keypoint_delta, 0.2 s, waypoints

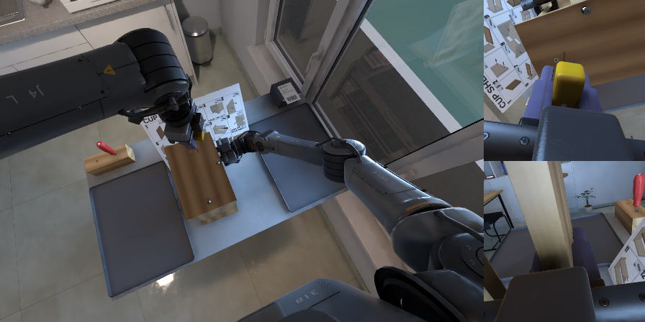R -150 742 259, -92 -1 -38, -38 0 92, 20. L -135 509 238, 0 100 0, -9 0 -100, 26. Base. Camera 963, 0 94 33, 100 0 0

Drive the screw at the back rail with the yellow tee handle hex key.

R500499500493503517508503480 L508497497505500526495500474 B500500500
